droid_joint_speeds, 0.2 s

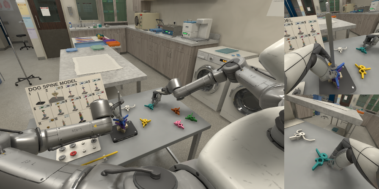R joints 81 51 -109 86 51 -17 88, 777 -177 781, -3 34 -94, 100 9 0, 0, tips 18 44 134, 18 60 135, 7 48 74, -11 43 66. L joints 68 67 -86 122 29 -43 113, 638 129 874, 5 -49 -87, -100 -5 -3, 18, tips 15 -27 134, 16 -76 136, 7 -47 80, -11 -44 71. Torso joints 632. Base. Camera 20 287 1394, 77 -37 -51, -43 -90 0

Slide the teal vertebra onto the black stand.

[0.12, 0.05, -0.05, 0.09, 0.11, -0.02, -0.04, 1.00, 0.000, 0.000, 0.000, 0.000, 0.000, 0.000, 0.000, 0.001, -0.013, 0.000, 0.005, -0.014, 0.00, 0.00, 0.00, 0.00, 0.00, 0.00, 0.00, 0.78, 0.000, 0.008, -0.002, 0.000, 0.000, 0.000, 0.000, 0.000, 0.000, 0.000, 0.000, 0.000, 0.000, 0.000, 0.000, 0.00]
